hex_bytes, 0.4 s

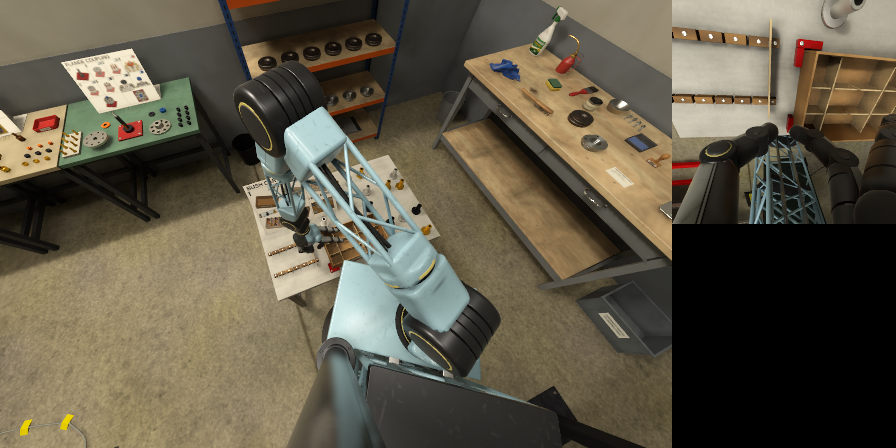R -96 985 343, 19 98 -9, 91 -14 40, 14, tips 0 -20 176, 30 123 158, 0 18 178, -30 125 157. Base. Head 13 65. Camera 1137, 0 90 43, 100 0 0

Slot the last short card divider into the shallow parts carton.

97879170F87E94884AE84800800800800800800800800800800800800800800800800800
